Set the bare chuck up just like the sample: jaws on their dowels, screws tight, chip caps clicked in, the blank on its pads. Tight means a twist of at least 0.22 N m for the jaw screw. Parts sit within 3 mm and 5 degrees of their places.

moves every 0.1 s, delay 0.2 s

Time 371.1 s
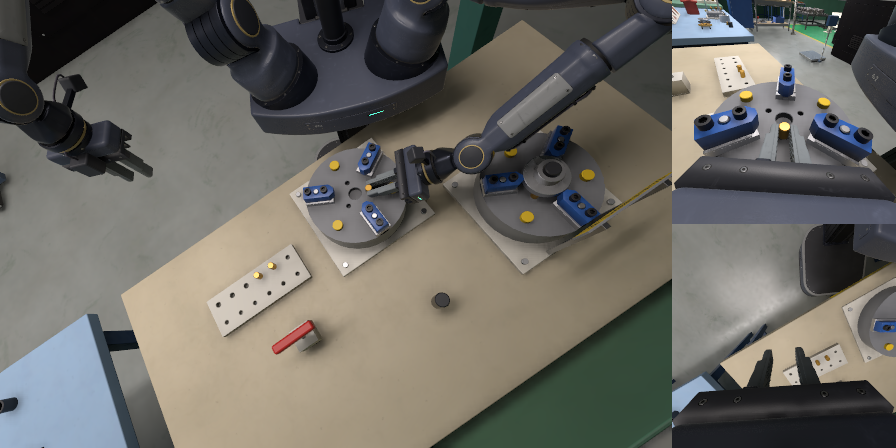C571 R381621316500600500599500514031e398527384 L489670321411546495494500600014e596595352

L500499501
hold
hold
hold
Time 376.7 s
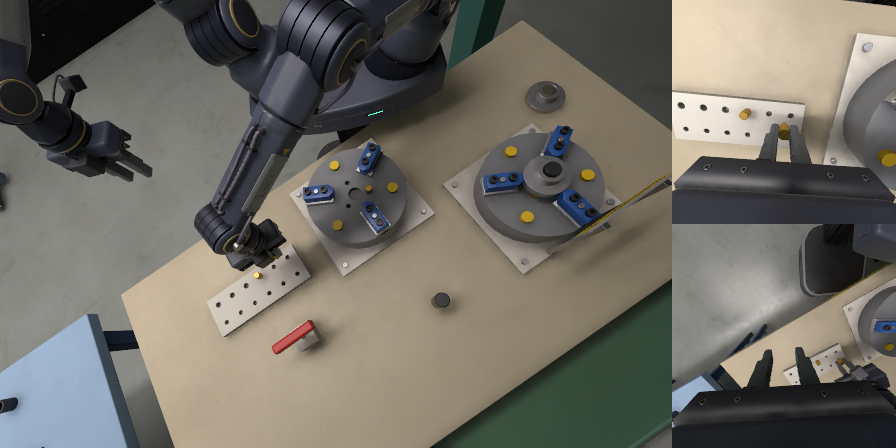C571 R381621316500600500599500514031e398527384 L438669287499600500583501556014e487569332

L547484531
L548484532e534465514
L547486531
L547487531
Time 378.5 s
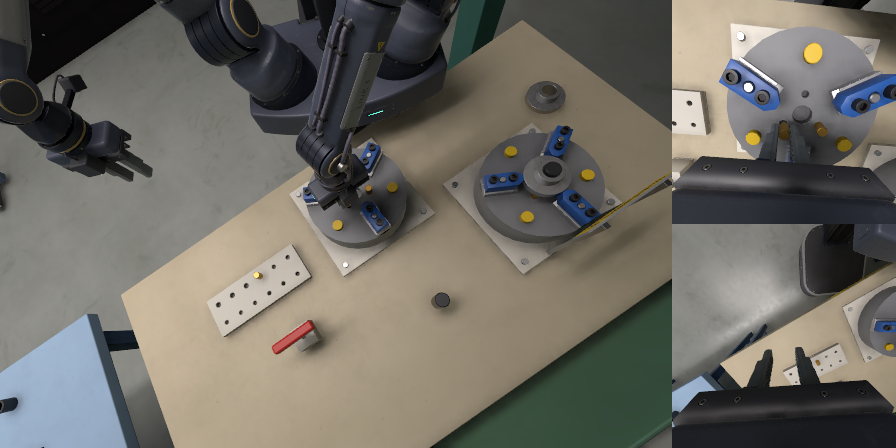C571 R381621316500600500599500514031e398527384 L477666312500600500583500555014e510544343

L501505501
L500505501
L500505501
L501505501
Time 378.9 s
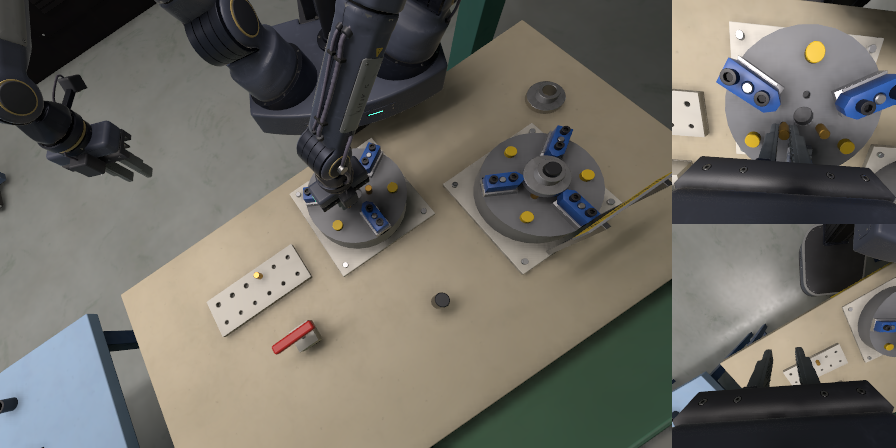C571 R381621316500600500599500514031e398527384 L477668312500600500583500555014e509545342

L501505501
L501504501
L501499501
hold
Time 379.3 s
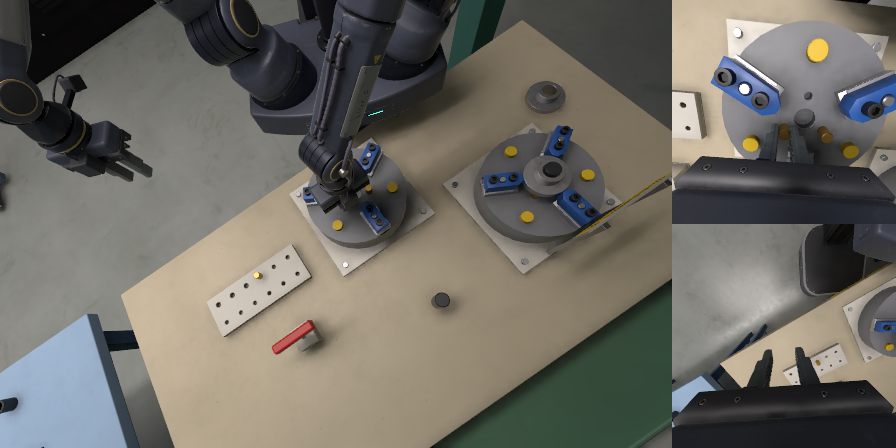C571 R381621316500600500599500514031e398527384 L477670312500600500583500555014e509546341

hold
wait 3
L500499501500500500510
hold
hold
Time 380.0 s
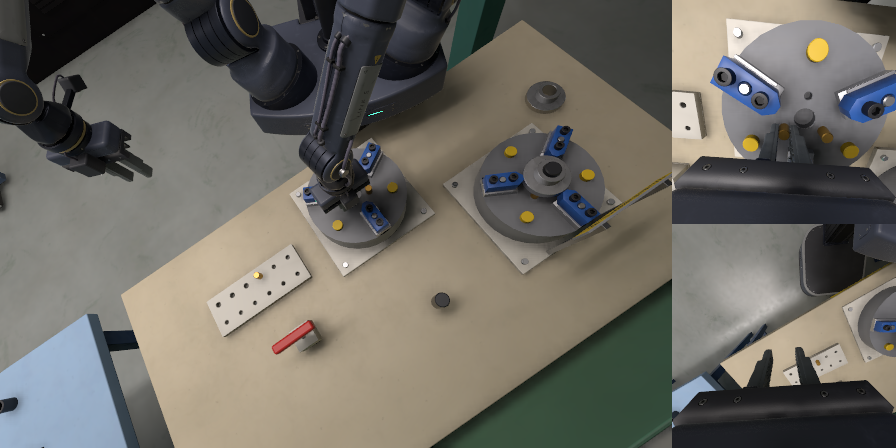C571 R381621316500600500599500514031e398527384 L477670312500600500583500555014e509546341

hold
L501499501
L501491501
L501479501
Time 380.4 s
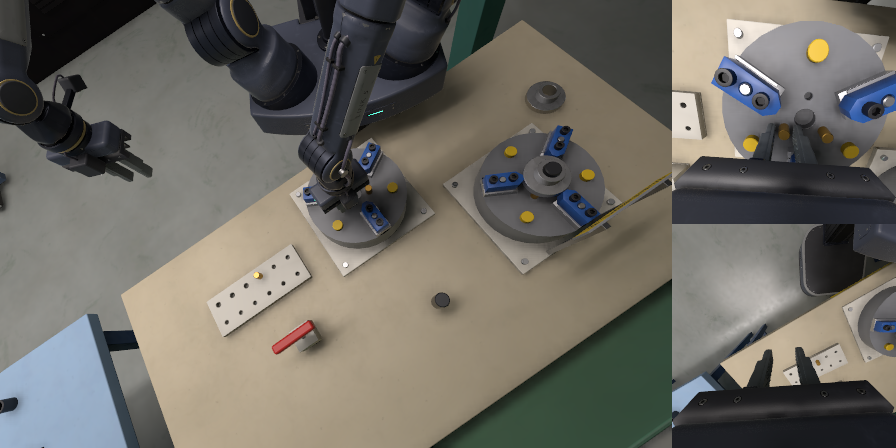C571 R381621316500600500599500514031e398527384 L477670312500600500583499555024e509546341

L499468500499503501500
L496463498499507501509
L484476490498514502500
L468494479496521503500
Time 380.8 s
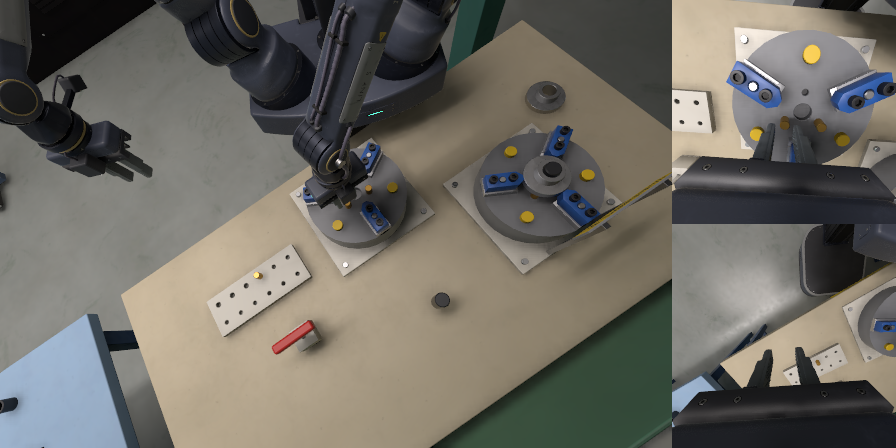C571 R381621316500600500599500514031e398527384 L476659312500600499586501551024e513540346

L458509472495526503500
L454513471495527502500
L455513472494527502500
L456513473493526502500
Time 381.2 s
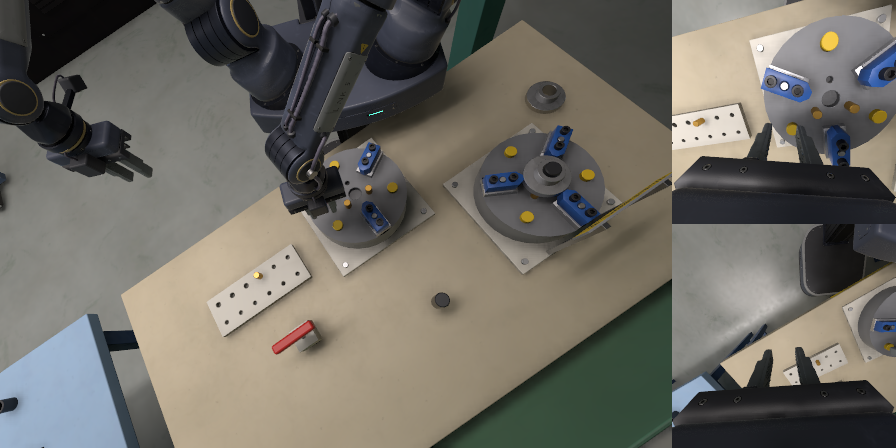C571 R381621316500600500599500513031e398527383 L460660301495600495598506519033e508547340

L456513472493526502500
L455513471493526502500
L455514471492527501500
L456514471492526501500
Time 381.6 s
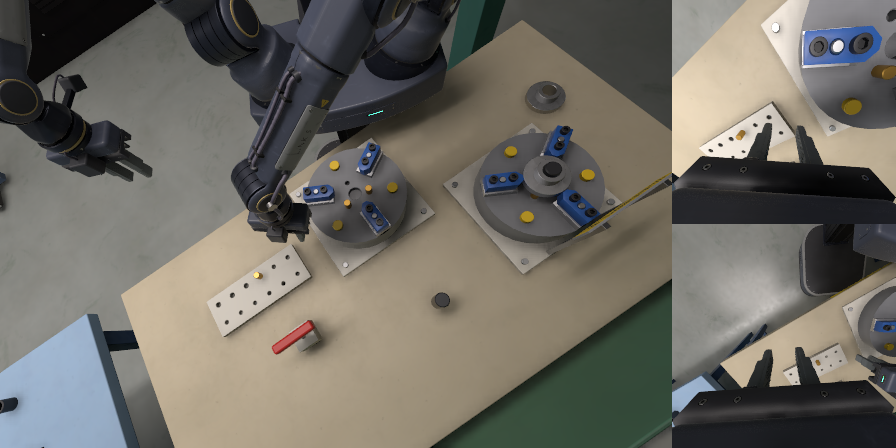C571 R381621316500600500599500513031e398527384 L441665289490599489598508481033e499560332

L456514472492526500500
L457515472491525500500
L467524480492522500500
L482533489493516500500
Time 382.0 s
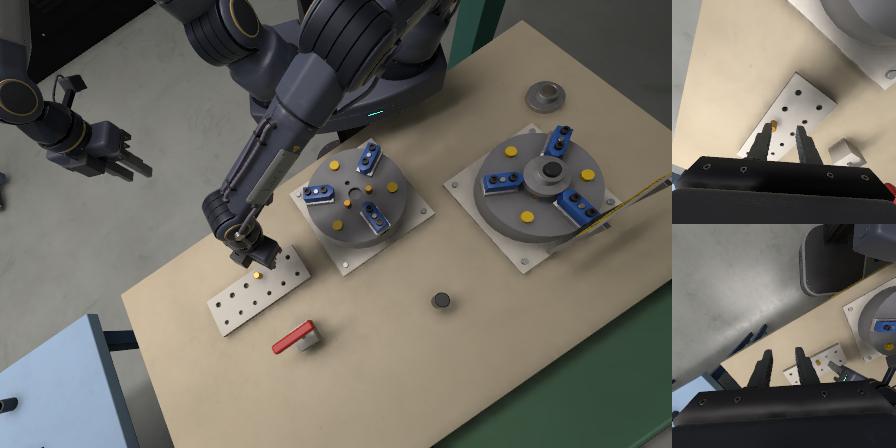C571 R381621316500600500599500513031e398527384 L423671278485597483584504447033e489577327

L494531496496509500500
L499522499
L501512500499501501500
hold
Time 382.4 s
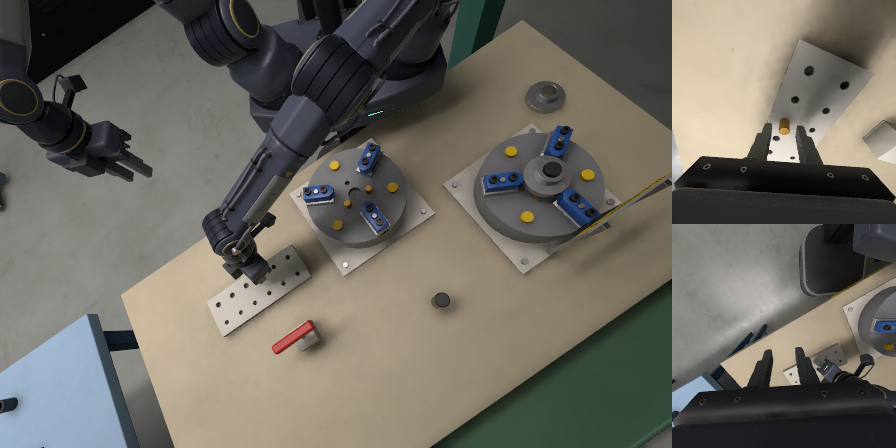C571 R381621316500600500599500514031e398527384 L418683274482596480575500434033e485588326

hold
hold
L500499501500500500466
hold
hold
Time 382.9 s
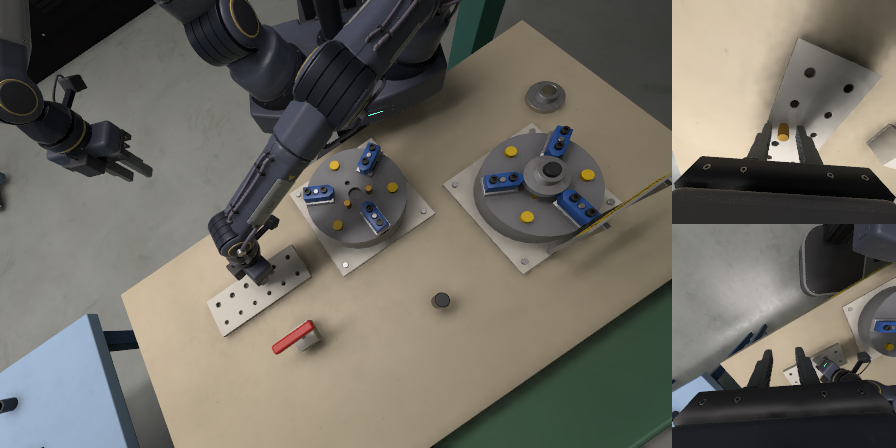C571 R381621316500600500599500514031e398527384 L418685274481596480575500434033e484590326

L501499502
hold
L501499501
L501498501
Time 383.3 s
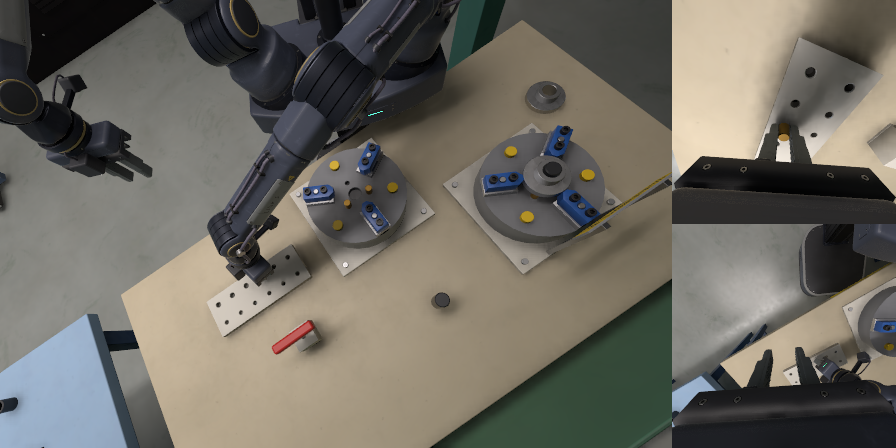C571 R381621316500600500599500513031e398527384 L418685274482596480575500434015e484590326

L501490501
L502478502500501500500e506488499
L509468509500505499500e516474499
L519465518500509499500
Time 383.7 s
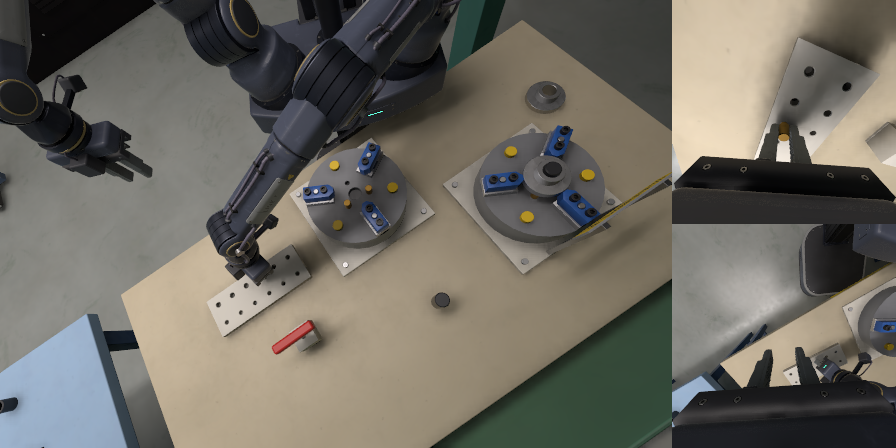C571 R381621316500600500599500514031e398527384 L418681274481596480575500433015e485587326

L529468527501512499500
L536474533501514499500
L539478536501514499500
L540478538501514500500
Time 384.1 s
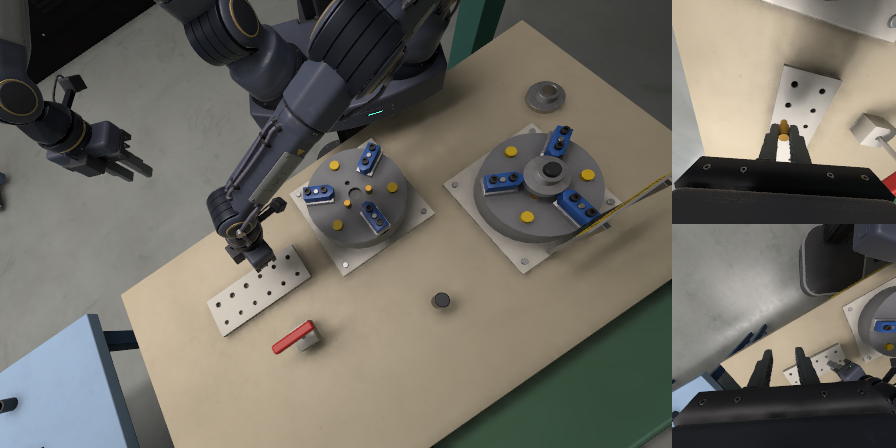C571 R381621316500600500599500514031e398526384 L428668284480596483563500422015e498570327

L539478537501514500500
L541478538501514499500
L539479537501514499500
L539480537500514500500
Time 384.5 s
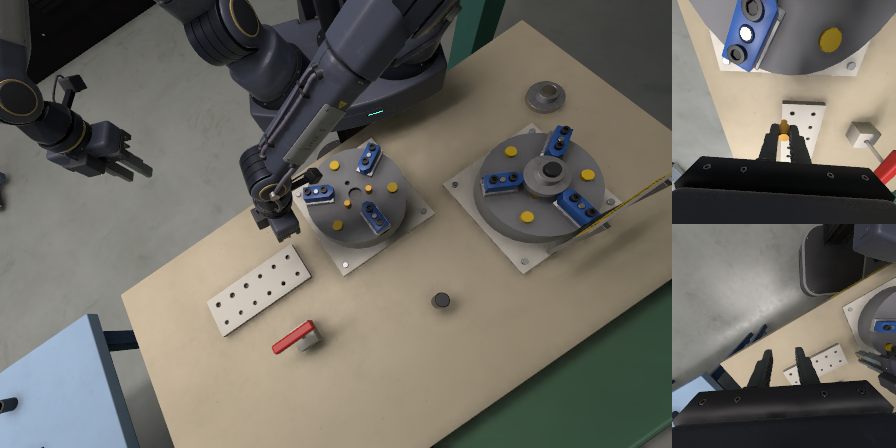C571 R381621316500600500599500514031e398526384 L443660297477597487548500413015e511558330

L541481538500515501500
L542484539500515500500
L541495538501514500500
L539508537501514501500
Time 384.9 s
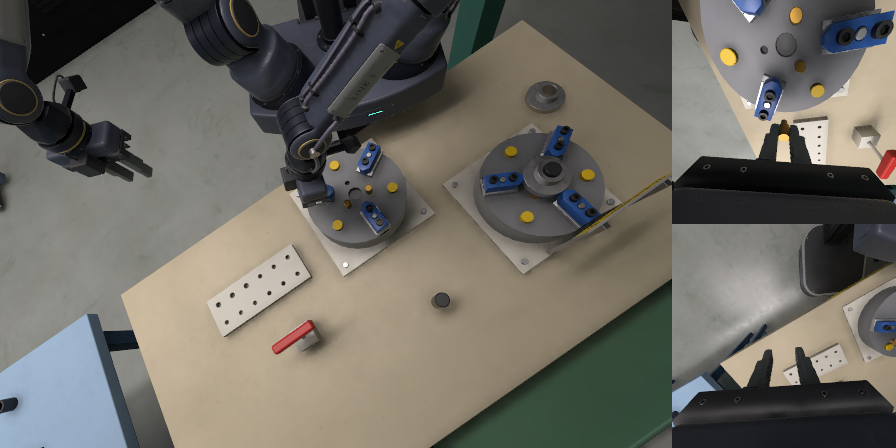C571 R381621316500600500599500514031e398526383 L461652314475597492528499404015e532545340

L532522530500513501500e523505501
L522530522500511501500
L512529512500507500500
L505522505500503500500
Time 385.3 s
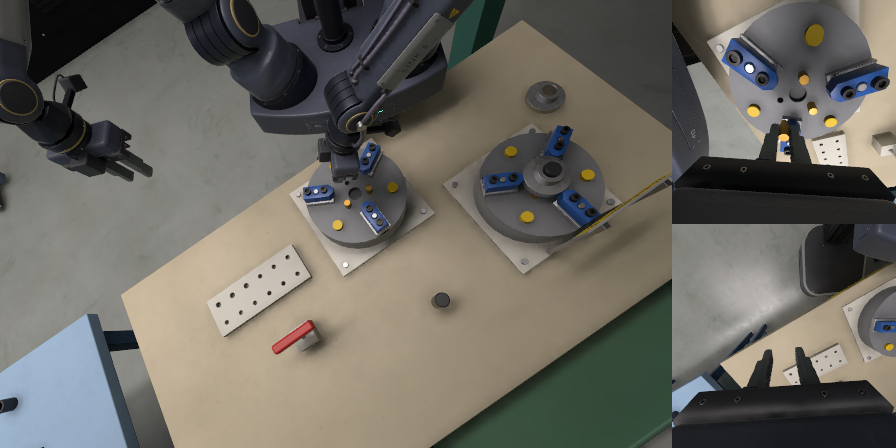C571 R381621316500600500599500513031e398527383 L475660326473596497509500400015e542546341

L501512502
L500504501
hold
hold
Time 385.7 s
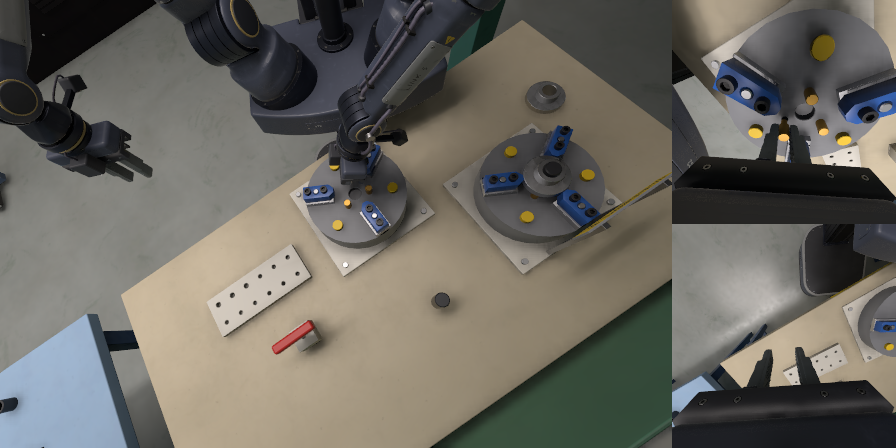C571 R381621316500600500599500514031e398527384 L476666327473596498507500400015e539548338

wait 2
L500500500
L500502500
L500504500
L501505501
L501505501
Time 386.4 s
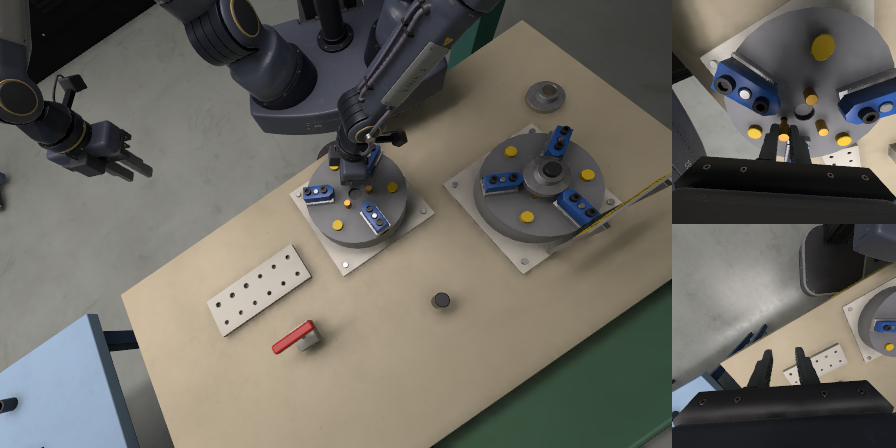C571 R381621316500600500599500514031e398527384 L476667327473596498507500400015e538549337

L501505501
L501505501
L501505501
L501504501
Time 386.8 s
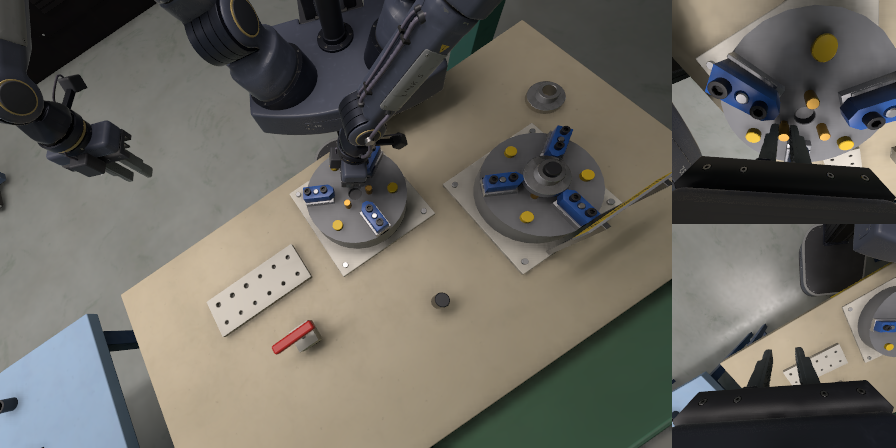C571 R381621316500600500599500514031e398527384 L476669327473596498507500400015e537550336

L501503501
hold
hold
L501499501
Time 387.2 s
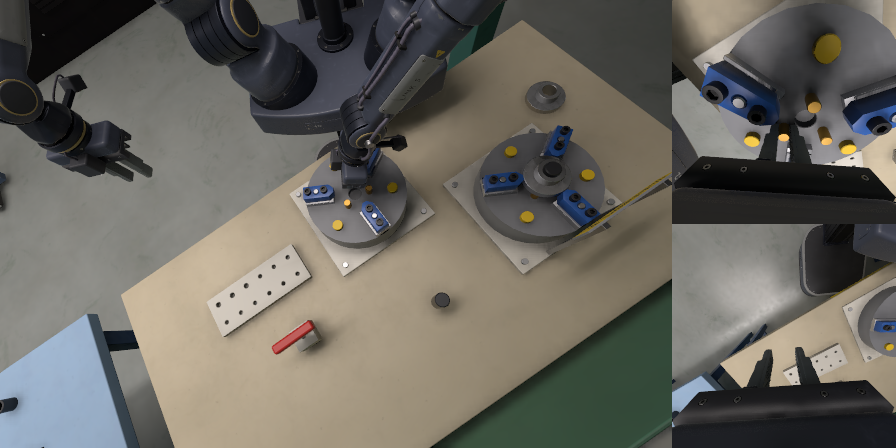C571 R381621316500600500599500514031e398527384 L476670327473596498507500400015e536550335

hold
hold
hold
L501500501500500500510
L501500501500500500509
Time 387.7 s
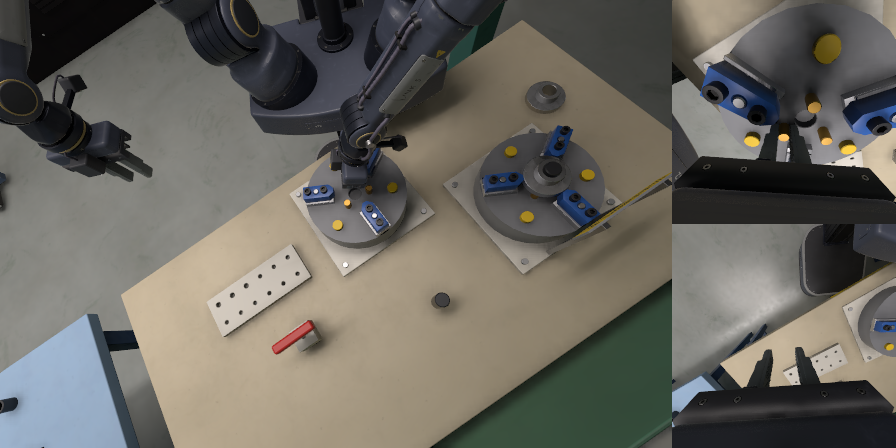C571 R381621316500600500599500514031e398527384 L476670327473596498507500400015e536550336

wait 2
L500499501
L500499501
L500497501
L501488501
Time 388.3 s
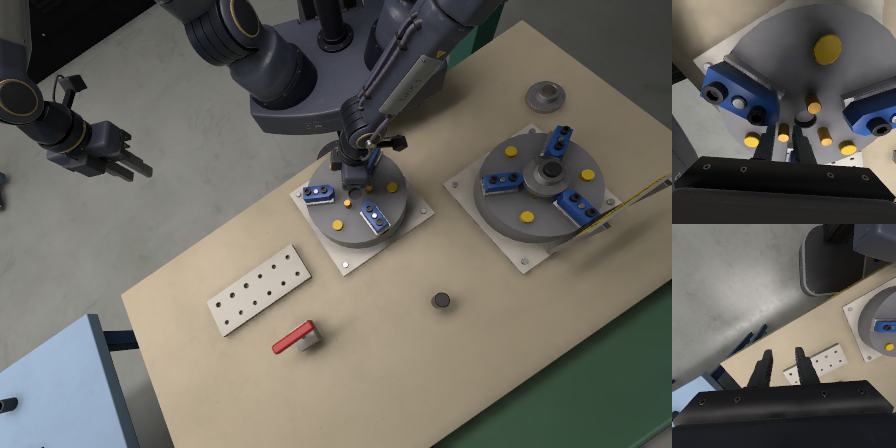C571 R381621316500600500599500514031e398527384 L476670327473596498507500400024e536550335

L502477499
L506468494501496499500
L511467486502491497532
L521474474503488496500
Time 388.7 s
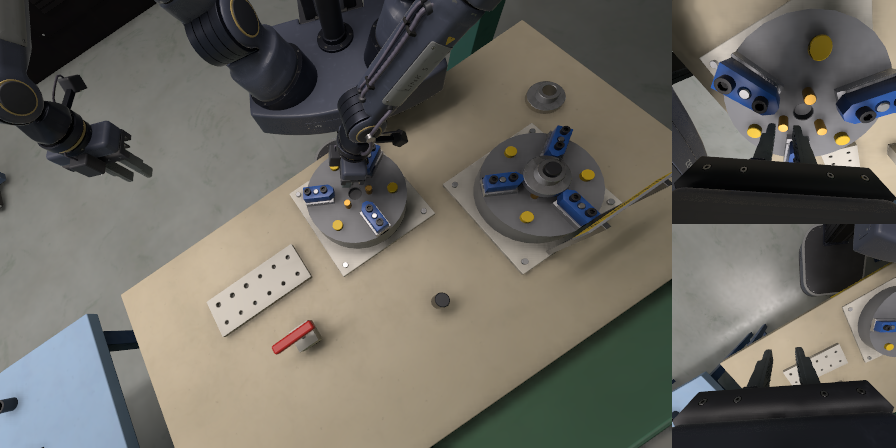C571 R381621316500600500599500514031e398527384 L477662326474596498509500400024e542547340

L528485463504486496500
L533494457504485496500
L533498457503485495500
L533500457503485495500
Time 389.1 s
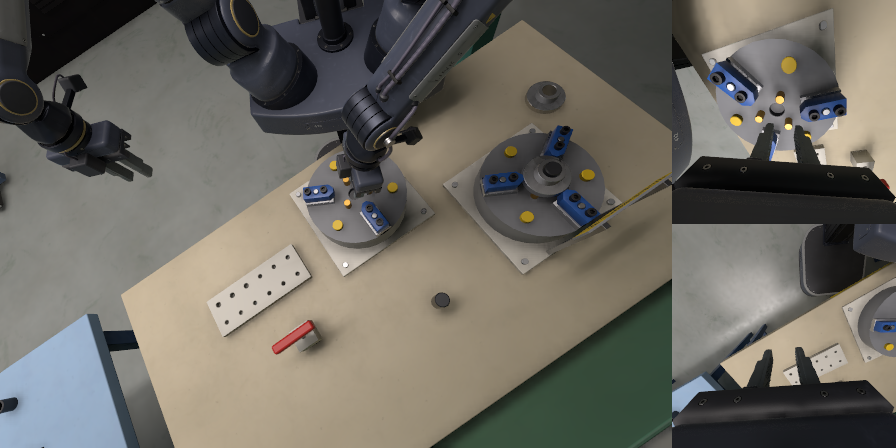C571 R381621316500600500599500513031e398527383 L487655312479598499528505404043e550547343

L533501457503485495500
L534503456502485495500
L533505457501485495500
L533509458501484495500
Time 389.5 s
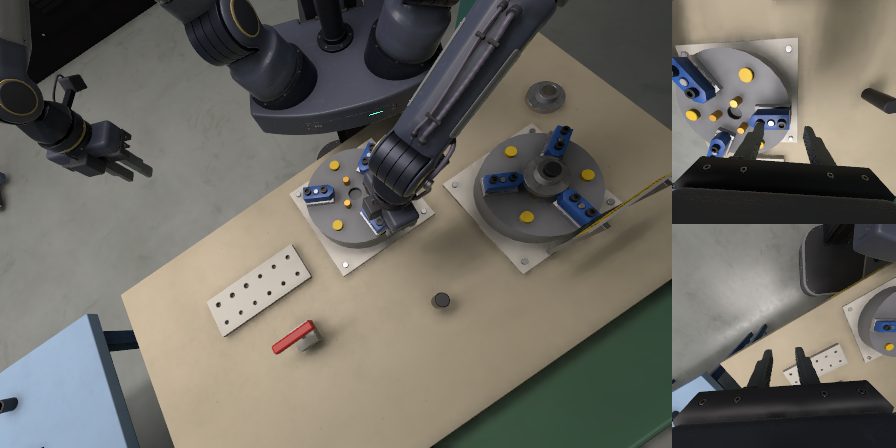C571 R381621316500600500599500514031e398527384 L500655293487599499548506413056e552551339

L533512458501484495500
L532513458501485495500e498525480
L530512460501486495500
L529512462500486496500
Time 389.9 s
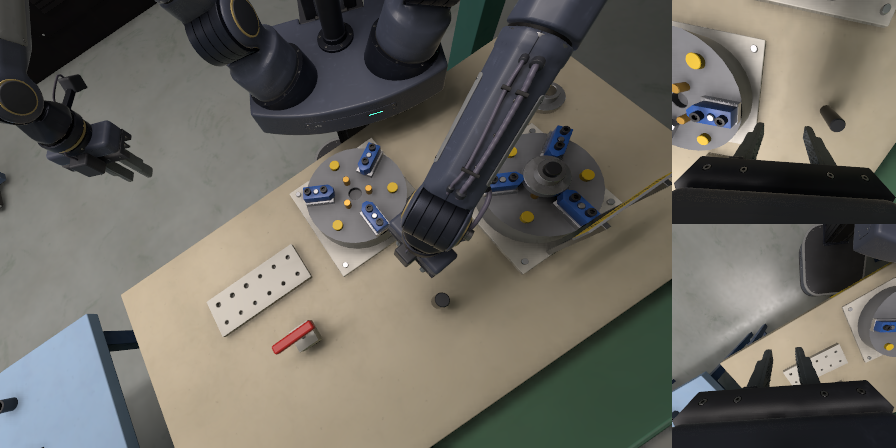C571 R381621316500600500599500514031e398527384 L513660275494600500567504425056e552559332

L525510468500488496500
L518507477500491497500
L511504485499494498500
L506502493
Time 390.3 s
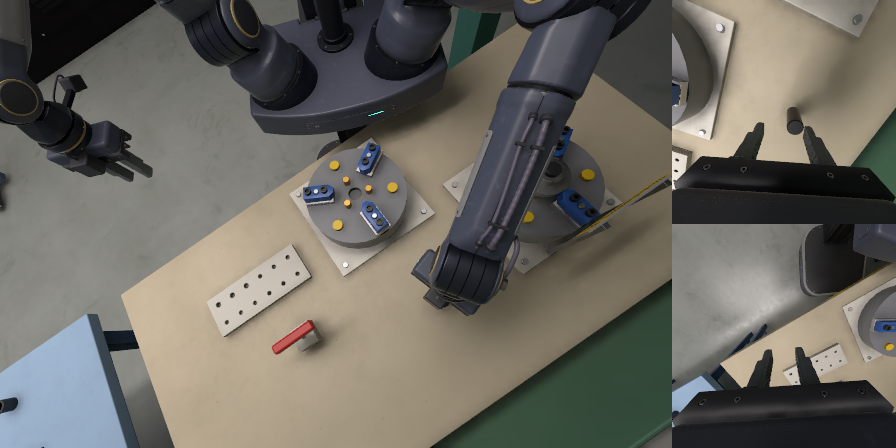C571 R381621316500600500599500514031e398527384 L523664262499600500578501437056e550567327

hold
hold
L500500501
L499508499
L498518498500500499500
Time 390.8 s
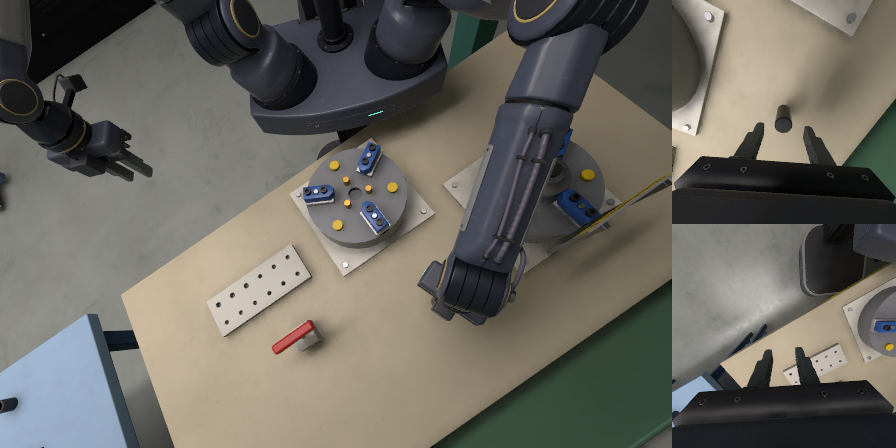C571 R381621316500600500599500514031e398527384 L525665259500600499580500440056e549570325

L499524499
L499523501
L500517501
L501510501
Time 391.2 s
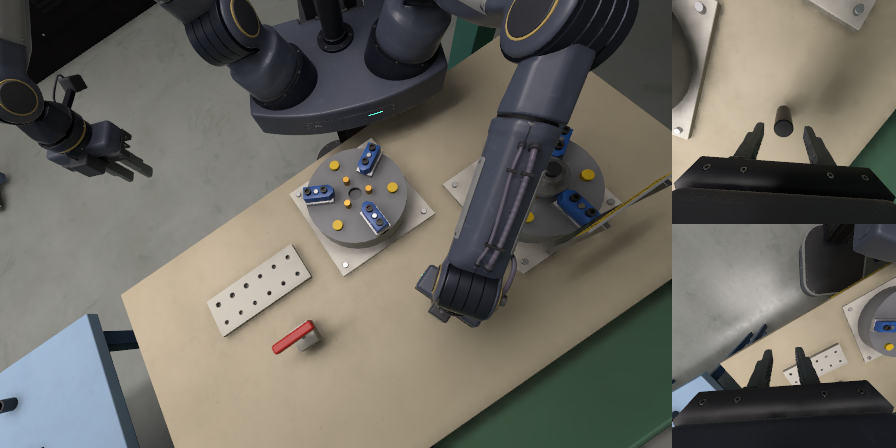C571 R381621316500600500599500514031e398527384 L524673258501600500580499440056e548575322

L501505501
hold
hold
hold
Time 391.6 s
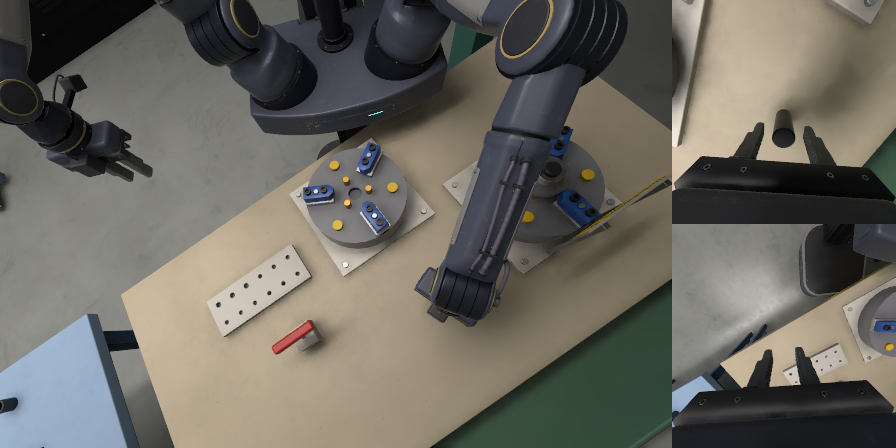C571 R381621316500600500599500514031e398527384 L524677258501600499580499440056e547577321

L500499501500500500460
L500499501500500500460
L500499501500500500460
hold
L501499501500500500460
L501499501500500500470
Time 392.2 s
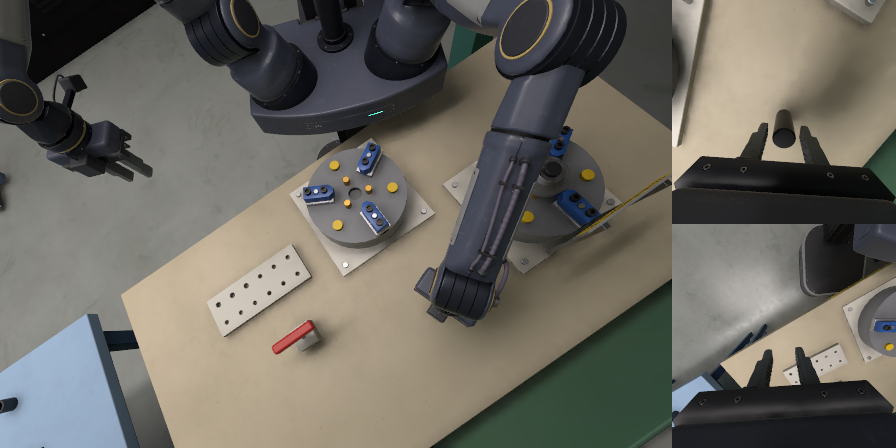C571 R381621316500600500599500514031e398527384 L524677258501600500580499440030e547577321

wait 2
L501493501
L501481501
L496468506
L487459517
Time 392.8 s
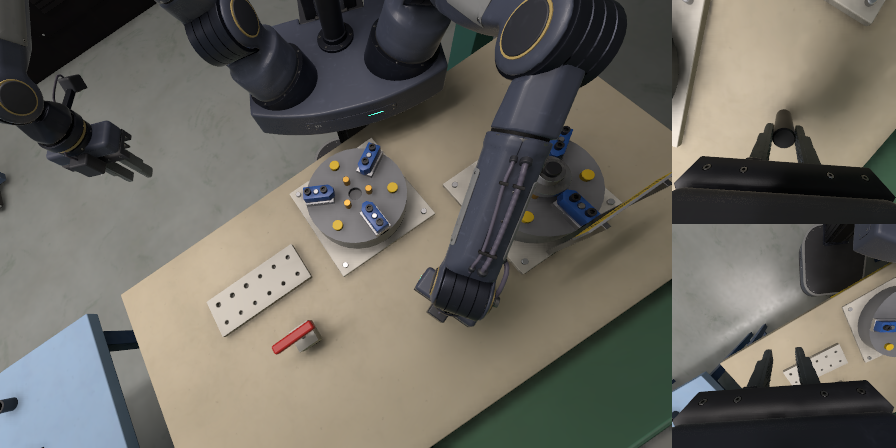C571 R381621316500600500599500514031e398527384 L525676259501600500580499440029e547575322

L479459528500501501500
L474463536500502501500
L472470540e498469520
L470470542501502500500
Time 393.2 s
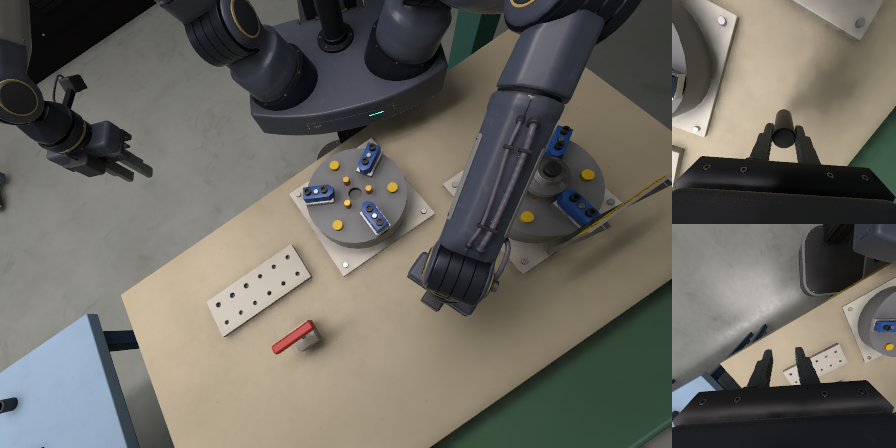C571 R381621316500600500599500514031e398527384 L520662265500600499580499440029e547564327

L471469542
L471469541
L471473542500501500500
L469479543500502500500
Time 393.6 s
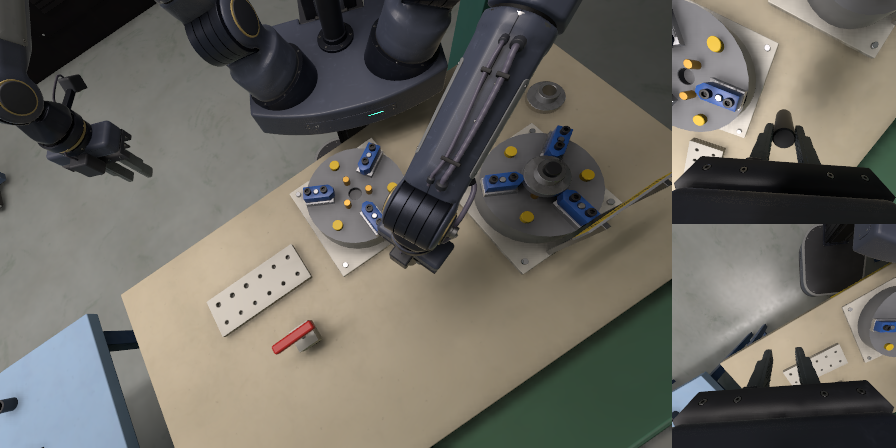C571 R381621316500600500599500514031e398527384 L507648283500600500578500438029e545548340

L468487545
L466493547501502501500
L467500547
L467505546500502500500
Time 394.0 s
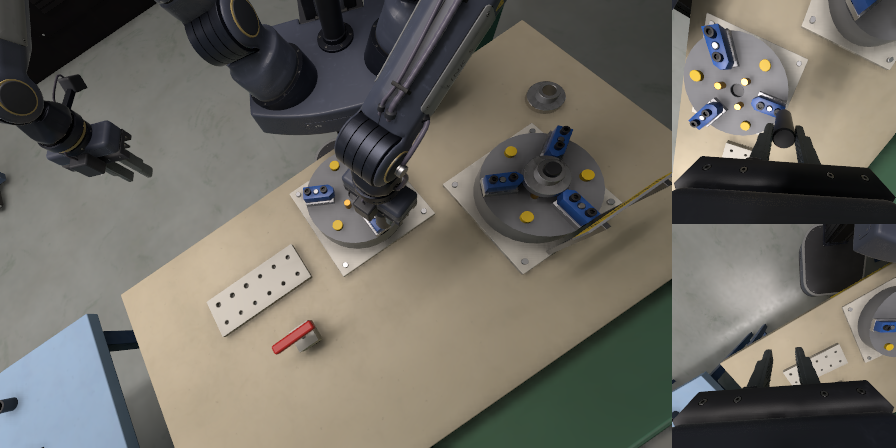C571 R381621316500600500599500513031e398527384 L494642301500600500577500436029e541540347

L473516539
L483528526
L493531512501501501500
L499525505
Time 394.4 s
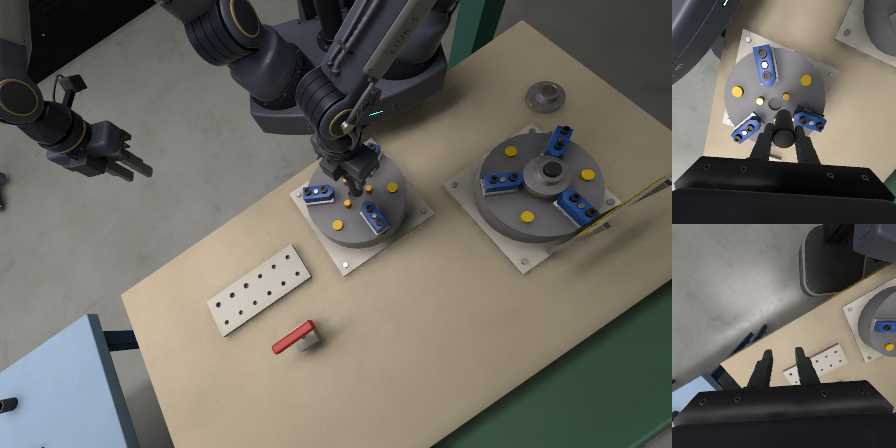C571 R381621316500600500599500513031e398527384 L481647318500600500576499434029e533538348

L501515502
hold
hold
hold
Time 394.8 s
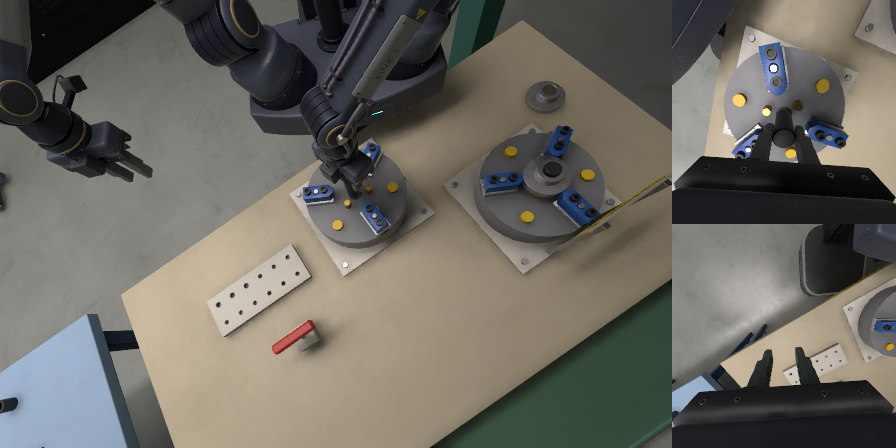C571 R381621316500600500599500514031e398527384 L480656320500600501575501434029e530541343

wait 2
L500499501
L500501501
L501503501e501504496
L501503501
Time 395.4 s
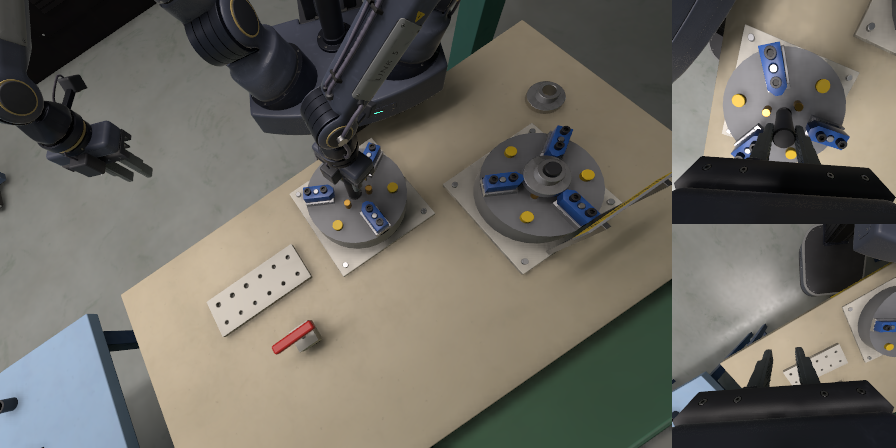C571 R381621316500600500599500514031e398527384 L480657320500600501575501434029e529542343

L501503501
L501503501
L501503501
L500503501
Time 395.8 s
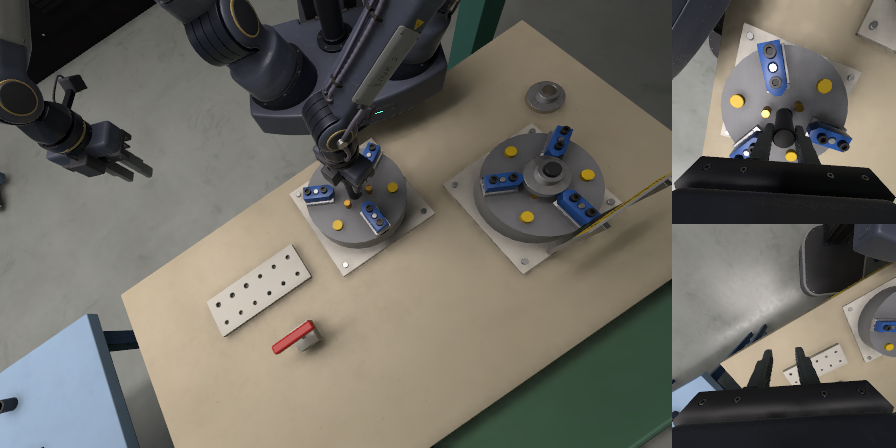C571 R381621316500600500599500514031e398527384 L480659320500600501575501434029e529543342

L500503501
L500503501
L500503501
L500502501
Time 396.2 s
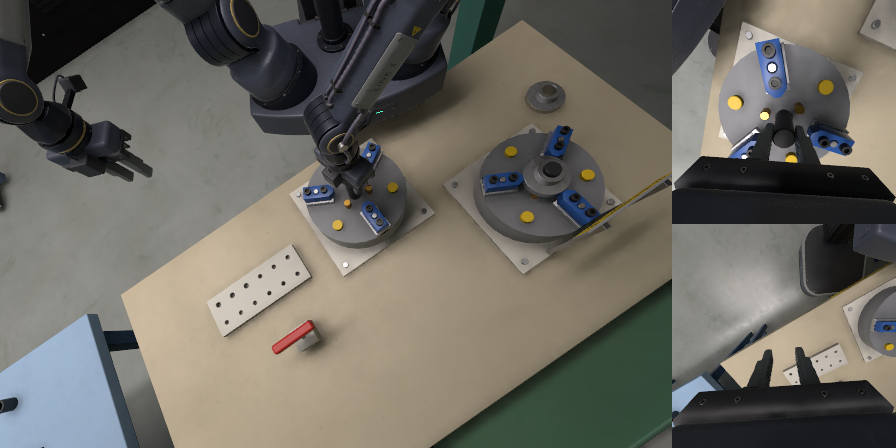C571 R381621316500600500599500514031e398527384 L480660320500600501575501434029e529544341

hold
hold
L501498501500500500500
hold
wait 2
